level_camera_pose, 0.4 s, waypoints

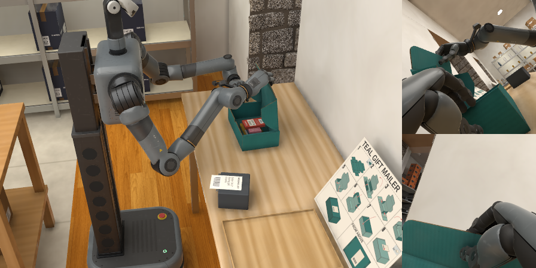R 238 949 1727, 48 51 72, 64 -76 11, 0, tips 18 42 122, 24 57 125, 6 53 124, -13 50 120. L 146 1149 1887, 19 61 -77, -14 79 59, 30, tips 17 -23 124, 26 -70 125, 6 -70 124, -15 -70 121. Base. Camera 2021, -2 57 82, 100 3 0
R559737682548551572564424511000t500500500i500500500m500500500r500500500 L536787722519561423486579559030t500500500i500500500m500500500r500500500 B500500500

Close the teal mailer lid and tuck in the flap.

R558742681560530574539408506000t501523489i498478490m500493496r500498499 L536789722518562424485578560015t500501500m500509498r499499500
